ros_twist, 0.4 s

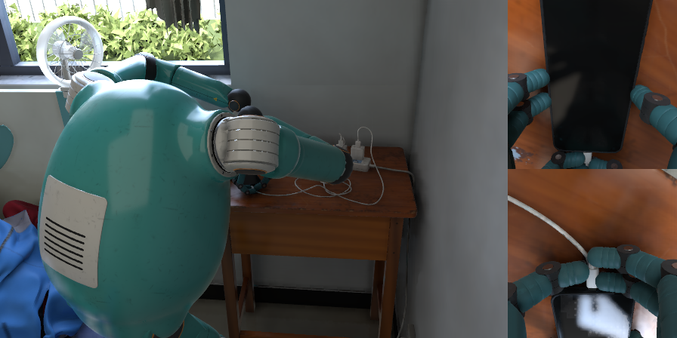R 404 20 746, -1 1 -100, -84 54 1, 1, tips 0 -11 129, 12 5 132, -12 10 131. L 462 101 761, 0 1 -100, 82 -57 -1, 70, tips 0 42 145, 12 -44 146, -12 -44 146. Base. Camera -654 -791 1585, 69 53 -50, 58 -81 -5

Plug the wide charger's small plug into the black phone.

right_twist: {linear: {x: 0.010, y: -0.004, z: -0.002}, angular: {x: -0.02, y: 0.01, z: 0.37}}
right_gripper: {position: 0.000}
right_thumb: {thumb_x: 0.000, thumb_y: 0.000, thumb_z: 0.000}
right_index: {index_x: 0.000, index_y: 0.000, index_z: 0.000}
right_middle: {middle_x: 0.000, middle_y: 0.000, middle_z: 0.000}
left_twist: {linear: {x: 0.000, y: 0.000, z: 0.000}, angular: {x: 0.00, y: 0.00, z: 0.00}}
left_gripper: {position: 0.055}
left_thumb: {thumb_x: 0.000, thumb_y: 0.000, thumb_z: 0.004}
left_index: {index_x: 0.000, index_y: 0.000, index_z: -0.003}
left_middle: {middle_x: 0.000, middle_y: 0.000, middle_z: 0.000}
cmd_vel: {linear: {x: 0.000, y: 0.000}, angular: {z: 0.000}}
